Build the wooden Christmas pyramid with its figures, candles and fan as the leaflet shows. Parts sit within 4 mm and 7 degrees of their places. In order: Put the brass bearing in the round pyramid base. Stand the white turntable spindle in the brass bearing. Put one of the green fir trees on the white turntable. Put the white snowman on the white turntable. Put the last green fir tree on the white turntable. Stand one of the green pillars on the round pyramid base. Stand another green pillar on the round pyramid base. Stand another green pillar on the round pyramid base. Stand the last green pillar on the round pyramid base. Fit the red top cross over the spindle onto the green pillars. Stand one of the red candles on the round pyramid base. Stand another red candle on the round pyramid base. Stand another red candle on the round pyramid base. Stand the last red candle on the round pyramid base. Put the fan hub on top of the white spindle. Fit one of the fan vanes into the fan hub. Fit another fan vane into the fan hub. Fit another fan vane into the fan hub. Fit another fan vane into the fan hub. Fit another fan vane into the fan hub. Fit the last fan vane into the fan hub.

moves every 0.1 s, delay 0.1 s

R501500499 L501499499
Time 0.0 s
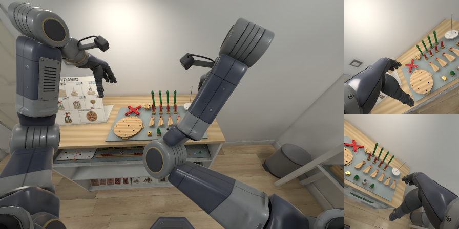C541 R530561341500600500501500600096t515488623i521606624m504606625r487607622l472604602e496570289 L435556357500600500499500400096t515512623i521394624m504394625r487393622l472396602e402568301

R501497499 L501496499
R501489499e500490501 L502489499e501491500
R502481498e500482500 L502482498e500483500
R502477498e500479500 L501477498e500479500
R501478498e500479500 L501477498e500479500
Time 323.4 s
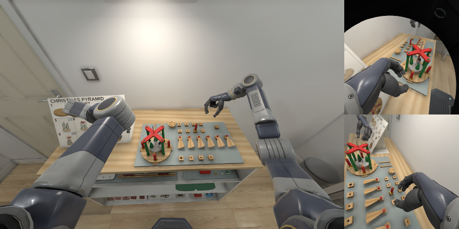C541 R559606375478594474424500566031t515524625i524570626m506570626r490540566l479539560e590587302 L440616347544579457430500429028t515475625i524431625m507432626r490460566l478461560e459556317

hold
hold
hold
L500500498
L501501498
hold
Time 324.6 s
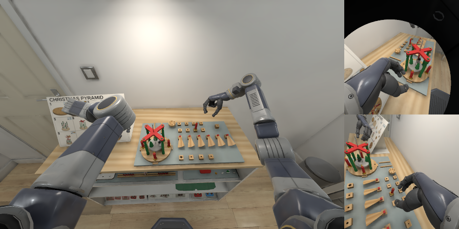C542 R553608374478594474425500566031t515524625i524570626m506570626r490540566l479539560e585589301 L436617346544579457430500429028t515475625i524431625m507432626r490460566l478461560e456557316

R475518502
R478518502501500500500
R485516501
R491514500
R495514499
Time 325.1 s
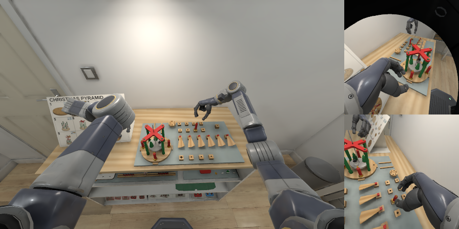C542 R541617376479595475424500566030t515524625i524570626m506569626r490540566l479539560e580595301 L436617346544579457430500429028t515475625i524431625m507432626r490460566l478461560e456557316

R497514498
R498511499
R498507499
R498503499
hold
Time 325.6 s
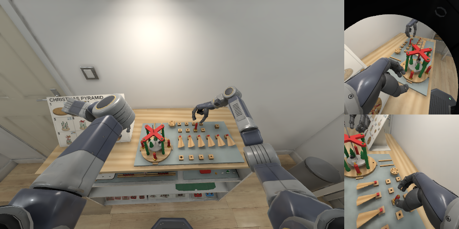C542 R539624376479594475425500566030t515524625i524570626m506569626r490540566l479539560e578598300 L436617346544579457430500429028t515475625i524431625m507432626r490460566l478461560e456557316

hold
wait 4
R499499498
hold
hold
hold
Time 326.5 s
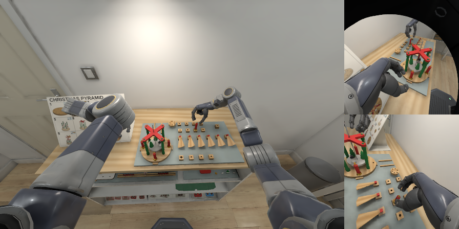C542 R539624376479595475425500566030t515524625i524570626m506569626r490540566l479539560e578598300 L436617346544579457430500429028t515475625i524431625m507432626r490460566l478461560e456557316

R500502499
R500505498
R500509498
R501511499
R501512499
R500511498
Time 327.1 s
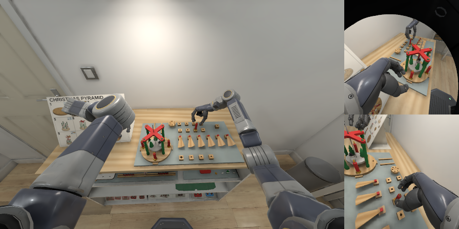C542 R539628376479595475425500566030t515524625i524570626m506569626r490540566l479539560e578599299 L436617346544579457430500429028t515475625i524431625m507432626r490460566l478461560e456557316

R500510498
R500509499
R500508499
R501506499
hold
